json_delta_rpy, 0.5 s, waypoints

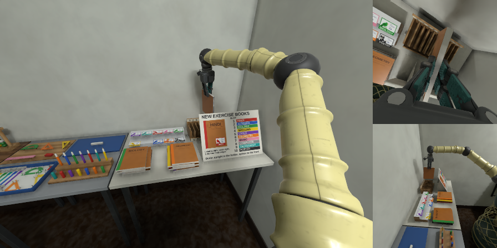R 855 -616 363, 9 -19 -98, -12 -98 18, 11. Base. Head -29 28. Camera 131 -46 606, 77 -43 -47, -48 -88 0

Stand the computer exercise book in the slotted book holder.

{"arm": {"position": {"x": -5.7, "y": -87.3, "z": 8.7}, "rotation": {"roll": 7.6, "pitch": 1.4, "yaw": -9.4}, "grip": 0.00}}
